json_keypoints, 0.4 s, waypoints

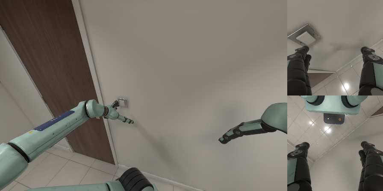R 366 36 1367, 0 0 -100, 0 100 0, 152, tips 0 -92 177, 15 90 178, -15 90 178. L 163 639 1184, 68 36 -64, 29 -93 -22, 152, tips 0 92 177, 15 -91 178, -15 -91 178. Camera 15 78 1644, 44 76 -48, 87 -50 0
{"right": {"points": [365.8, 36.0, 1487.0, 366.0, -50.0, 1366.9, 366.0, 122.3, 1367.1], "thumb": [0.0, -91.8, 176.7], "index": [15.2, 90.1, 178.2], "middle": [-15.2, 90.1, 178.2]}, "left": {"points": [81.3, 595.5, 1261.0, 187.3, 558.5, 1165.1, 138.2, 719.1, 1203.4], "thumb": [0.0, 92.0, 176.6], "index": [15.2, -90.6, 178.0], "middle": [-15.2, -90.6, 178.0]}}

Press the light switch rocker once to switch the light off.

{"right": {"points": [366.5, 36.7, 1486.8, 366.5, -49.4, 1366.8, 366.5, 122.9, 1366.8]}, "left": {"points": [116.8, 627.9, 1260.2, 223.3, 591.5, 1164.5, 173.9, 751.9, 1203.8]}}
